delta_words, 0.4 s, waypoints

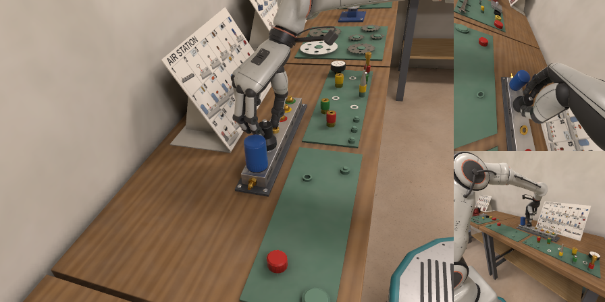R 29 495 779, 0 100 0, -85 0 -53, 31, tips 21 40 176, 34 92 178, 9 92 178, -14 58 94, -30 55 84. Base. Camera 598, -8 58 81, 99 13 0

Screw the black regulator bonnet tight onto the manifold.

R right 0 cw 26 close 19t503527492i498487496m499488495r500500494l501501494 B500500500
